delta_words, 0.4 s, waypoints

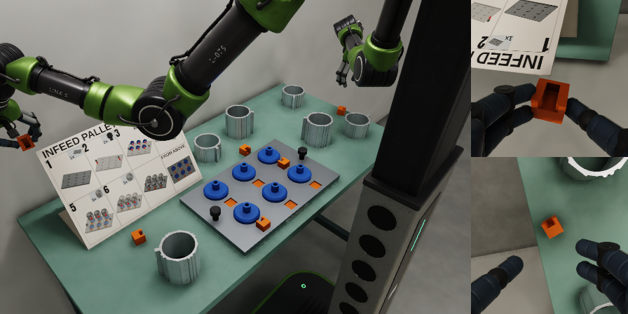R 450 709 1382, 1 100 -1, -78 0 -62, 49, tips 0 -34 145, 12 33 147, -12 33 146. L -528 553 768, 1 91 41, -79 26 -56, 25, tips 0 21 145, 12 -20 146, -12 -22 146. Base. Camera 864, 0 62 78, 100 0 0

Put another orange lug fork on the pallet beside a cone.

R left 2 down 77 near 4 ccw 21 close 1i500500500m500500500 L right 131 up 4 away 45 tipnear 7 ccw 32 tipright 7 close 15t500486495i500512496m500512496 B500500500
